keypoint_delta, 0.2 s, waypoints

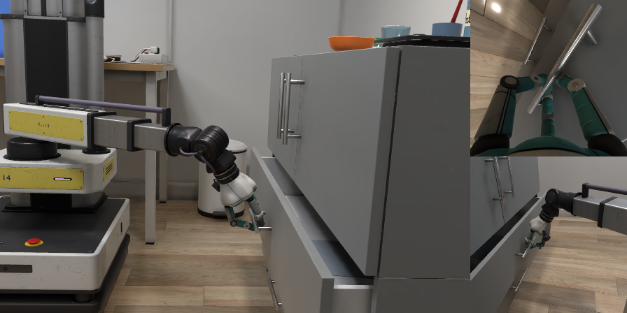R 72 392 1152, 51 85 16, 85 -52 5, 0, tips 0 -10 141, 5 2 146, -5 0 145. Camera 765, 1 19 98, 100 -4 0

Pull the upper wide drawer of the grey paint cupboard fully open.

R438500492478512505517489508t500511493i470484474m529486476
